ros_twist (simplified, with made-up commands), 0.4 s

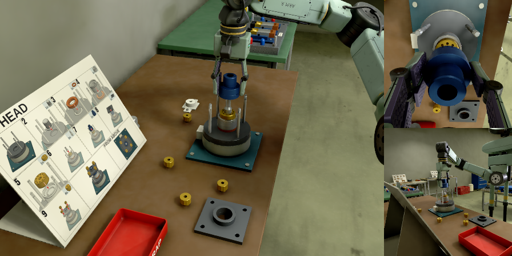R 642 -147 200, 0 0 -100, -100 -2 0, 54. Base. Camera 451 713 643, 28 -79 -55, -95 -32 -1

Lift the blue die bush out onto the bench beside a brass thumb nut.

twist: {linear: {x: 0.000, y: 0.000, z: 0.014}, angular: {x: 0.00, y: 0.00, z: 0.00}}
gripper: {position: 0.044}
cmd_vel: {linear: {x: 0.000, y: 0.000}, angular: {z: 0.000}}
